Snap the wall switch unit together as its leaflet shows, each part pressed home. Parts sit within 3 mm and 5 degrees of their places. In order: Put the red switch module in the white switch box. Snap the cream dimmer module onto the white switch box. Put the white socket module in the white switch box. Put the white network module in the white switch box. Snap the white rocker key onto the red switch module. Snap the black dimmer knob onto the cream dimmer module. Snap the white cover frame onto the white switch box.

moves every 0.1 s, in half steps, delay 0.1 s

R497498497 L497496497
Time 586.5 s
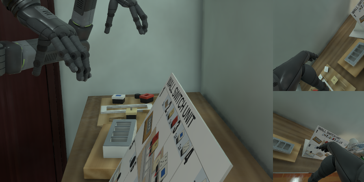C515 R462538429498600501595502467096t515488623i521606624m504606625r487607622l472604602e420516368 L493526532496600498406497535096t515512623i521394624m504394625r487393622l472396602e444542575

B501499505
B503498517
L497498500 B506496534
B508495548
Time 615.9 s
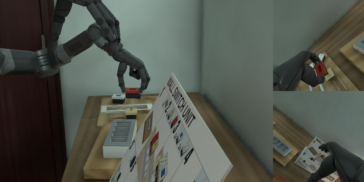C515 R477522418497600500600503506096t515488623i521606624m504606625r487607622l472604602e435506349 L498576539496600496401496513042t515482624i524425626m506425625r490458556l478459551e415560585

L482490389499496501500e562506459
L480488388e567502453
L480488388e569502444
L482490389500498500500
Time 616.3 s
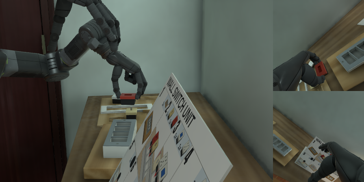C515 R477522417497600500600503506096t515488623i521606624m504606625r487607622l472604602e435507350 L495575516495600495401496510042t515482624i524425626m506425625r490458556l478459551e428562576

L485496400
L489504414499498501500
L490512440
L494516465
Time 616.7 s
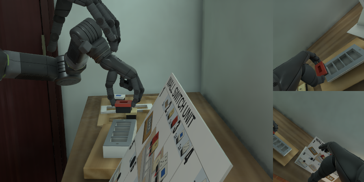C515 R477522417497600500600503506096t515488623i521606624m504606625r487607622l472604602e435507350 L492574494495600495401496509042t515482624i524425626m506425625r490458556l478459551e440563563

L495514485
L497510494
hold
hold
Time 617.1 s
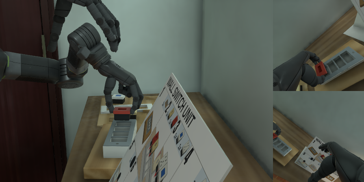C515 R477522417497600500600503506096t515488623i521606624m504606625r487607622l472604602e435507350 L491577489495600495401495509042t515482624i524425626m506425625r490458556l478459551e442565560

hold
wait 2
L499500501
L500500503
hold
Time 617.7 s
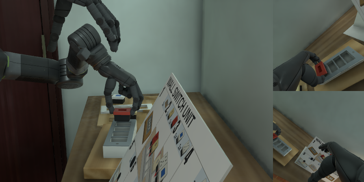C515 R477522417497600500600503506096t515488623i521606624m504606625r487607622l472604602e435507350 L491578490495600494401495509042t515482624i524425626m506425625r490458556l478459551e442565560

hold
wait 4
L497504500501500499500
L499512501
L499520501
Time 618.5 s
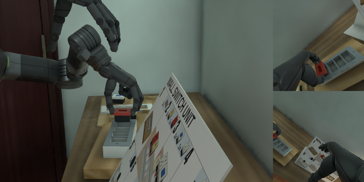C515 R477522417497600500600503506096t515488623i521606624m504606625r487607622l472604602e435507350 L491579490495600495400496509042t515482624i524425626m506425625r490458556l478459551e442565561

L499522501
L497520500
L497518500
hold
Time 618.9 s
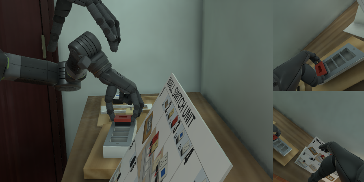C515 R477522417497600500600503506096t515488623i521606624m504606625r487607622l472604602e435507350 L492584490495600495400496509042t515482624i524425626m506425625r490458556l478459551e440568561

hold
L497498500
hold
hold
Lt501492499i499504499m500503500
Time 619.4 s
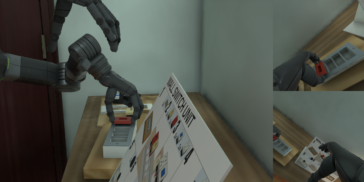C515 R477522417497600500600503506096t515488623i521606624m504606625r487607622l472604602e435507350 L491585490495600495400496509042t515482624i524425626m506425625r490458556l478459551e440569561

L499496501t500501500i500501500m500501500
L499490501i500499500m500499500
L500486500t500502500i500498500m500498500
L496478499t500502500i500498500m500498500
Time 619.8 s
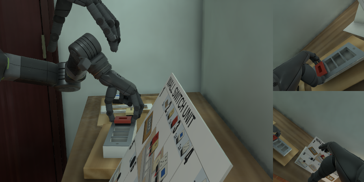C515 R477522417497600500600503506096t515488623i521606624m504606625r487607622l472604602e435507350 L492584490495600495400496509045t515484625i524423626m506423625r490458556l478459551e440568562

L492474500t500502500i500497500m500497500
L477480501t500507500i500493500m500493500r500500503l500501502
L468494503m500494500r500501504l500502505
L473510503r500502508
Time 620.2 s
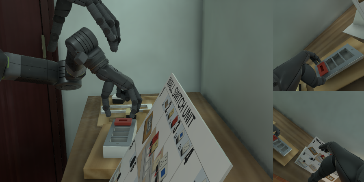C515 R477522417497600500600503506096t515488623i521606624m504606625r487607622l472604602e435507350 L489580490496600495400496509055t515488625i524418626m506418625r490458558l478459552e441567561

L487520502
L494522500l501500502
L499516499r500500502
Ll500500502
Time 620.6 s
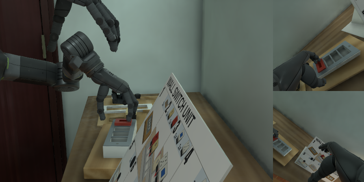C515 R477522417497600500600503506096t515488623i521606624m504606625r487607622l472604602e435507350 L486583490497600495400497509060t515491625i524416626m506416625r490460564l479461557e439568563

Lr500500501l500500502
L497512500
Li500499500m501498501
Ll500500501
L497500506500504506500
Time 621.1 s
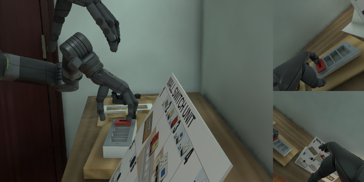C515 R477522417497600500600503506096t515488623i521606624m504606625r487607622l472604602e435507350 L486583490498600495400498509060t515491625i524416625m506416625r490460566l479461559e438569563

L499478516500512506500e494480516
L504466531500522503500
L508472542500532500500
L507488549500540500500m499501500
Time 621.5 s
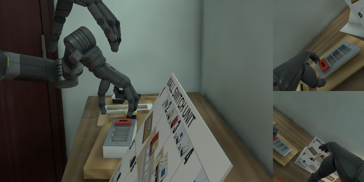C515 R477522417497600500600503506096t515488623i521606624m504606625r487607622l472604602e435507350 L487579495495600496402496520061t515491625i524415625m507415626r490460566l478461560e437566566

L507498549500542500500
L507500546500540500500
L508502545500540500500
L509500546499540499500
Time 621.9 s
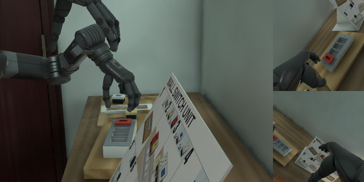C515 R477522417497600500600503506096t515488623i521606624m504606625r487607622l472604602e435507349 L488579505494600498412496548061t515491625i524415625m506415626r490460566l478461560e428565575

L509500546501540499500
L508498548501540499500
L505498548500540500500
L505498548500540500500
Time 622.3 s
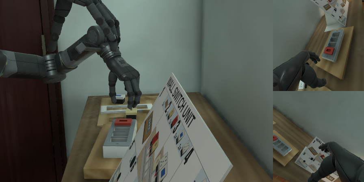C515 R477522417497600500600503506096t515488623i521606624m504606625r487607622l472604602e435507349 L490579515494600499430496571061t515491625i524415625m506415626r490460566l478461560e423564579

L507500546501540499500
L509500546501540499500
L511500545500540500500
L509500543500540500500
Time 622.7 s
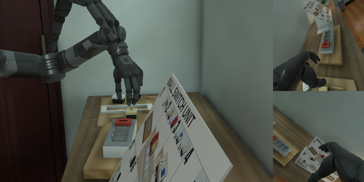C515 R477522417497600500600503506096t515488623i521606624m504606625r487607622l472604602e435507349 L491579526495600501453496588061t515491625i524415625m506415626r490460566l478461560e422563580

L508500545501540499500
L508500545500540497500
L506502544501542499500
L506506541500538500500
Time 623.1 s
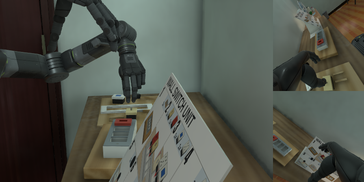C515 R477522418497600500600503506096t515488623i521606624m504606625r487607622l472604602e435507349 L493580536496600502480497598061t515491625i524415625m506415626r490460566l478461560e425562578

L505510537500534500500
L503516530501526499500
L502520521503518500500
L501520511501510501500
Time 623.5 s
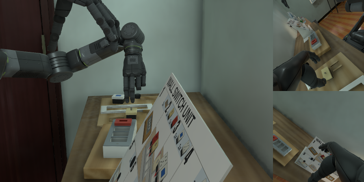C515 R477522418497600500600503506096t515488623i521606624m504606625r487607622l472604602e435507349 L494583544497600503503497600061t515491625i524415625m506415626r490460566l478461560e429561575

L500514503
L500506500
L499500499501500499500
hold
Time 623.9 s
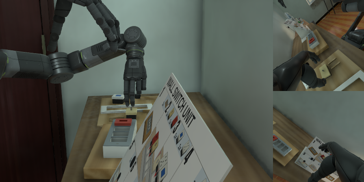C515 R477522418497600500600503506096t515488623i521606624m504606625r487607622l472604602e435507349 L495586545496600503506497600061t515491625i524415625m506415626r490460566l478461560e430562574

hold
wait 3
L498498496
hold
hold
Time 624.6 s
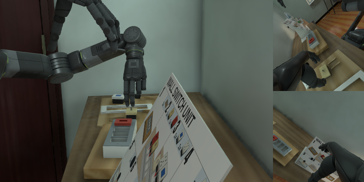C515 R477522418497600500600503506096t515488623i521606624m504606625r487607622l472604602e435507349 L495586544497600504506497600061t515491625i524415625m506415626r490460566l478461560e430562574

L499496499
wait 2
L499518499
L500538500
L500542500
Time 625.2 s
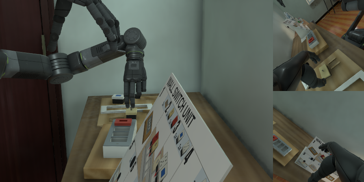C515 R477522417497600500600503506096t515488623i521606624m504606625r487607622l472604602e435507349 L495589544497600504506497600061t515491625i524415625m506415626r490460566l478461560e430563574

L499530499
L499518499
L499512499
hold
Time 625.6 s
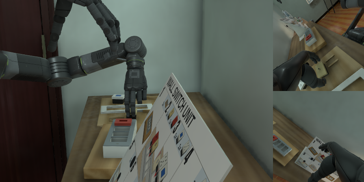C515 R477522418497600500600503506096t515488623i521606624m504606625r487607622l472604602e435507349 L495595544497600504506497600061t515491625i524415625m506415626r490460566l478461560e429566574

hold
hold
Lt500495500i500506500m500506500
Lt500489500i500511500m500511500
Lt500489500i500512500m500512500
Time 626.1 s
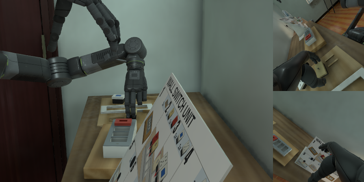C515 R477522418497600500600503506096t515488623i521606624m504606625r487607622l472604602e435507349 L495596544497600504506497600055t515489625i524418625m506419626r490460566l478461560e428566574

Lt500491500i500505500m500505500
Lt500500499i500501500
Lt500494499i499502500m500503499r500500499l500500499
Lt501489498i499506499m500506498r500500497l501500497
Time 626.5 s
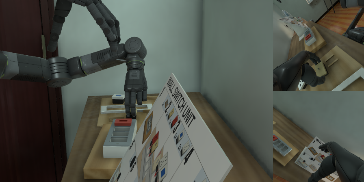C515 R477522417497600500600503506096t515488623i521606624m504606625r487607622l472604602e435507349 L495596544497600504506497600045t515484624i524425626m506425626r490460566l478461560e428566574

Lt501485498i499507499m500507498
L499490499t501486498r500500497l501499497
L499476499t501485498i500508499m500508498r500500497l501500498e503486503
L499454499l500500498
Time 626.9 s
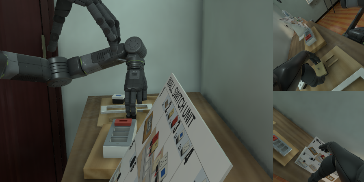C515 R477522418497600500600503506096t515488623i521606624m504606625r487607622l472604602e435507349 L495595544497600503506497600042t515483624i523425626m506425625r490460562l479460556e429566574

L499434499r500500497l500500498
L500438497
L500466497r500499497l500499498
hold
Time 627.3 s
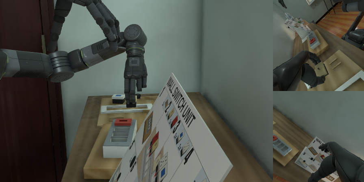C515 R477522417497600500600503506096t515488623i521606624m504606625r487607622l472604602e435507349 L495584544497600504506497600042t515483624i524426626m506426625r490460559l479460554e431561574

hold
Lr499499499l500499498
hold
L497490492500494500500
L496478480500486500500r500499499
